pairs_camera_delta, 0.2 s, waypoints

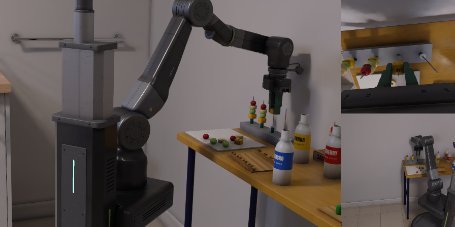R 372 -12 2015, -4 97 22, 41 22 -89, 24. Base. Camera 1352, 4 -97 -22

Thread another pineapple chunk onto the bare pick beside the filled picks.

position x=+0 y=+16 z=+4 grip=-6 | base forward=+0 left=+0 turn_left=+0.0
